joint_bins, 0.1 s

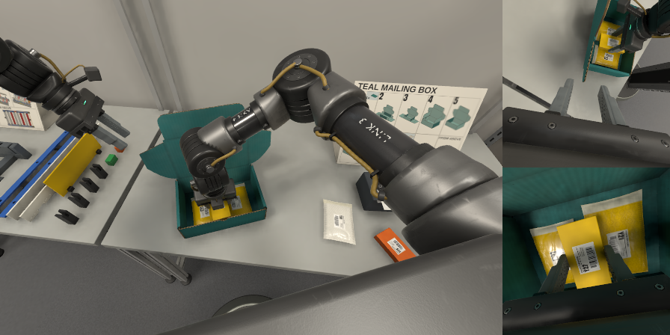R joints 90 -5 -116 98 -67 -15 12, 466 4 48, 20 0 -98, 1 -100 0, 56. L joints 112 35 -116 87 -55 39 -117, 580 205 272, -7 -47 -88, -100 -1 9, 40. Torso joints 812. Head -14 52. Camera 124 -18 650, 60 -15 -79, -24 -97 0

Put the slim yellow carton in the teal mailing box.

127 128 128 127 128 128 127 164 128 128 128 128 128 128 128 93 128 128 128
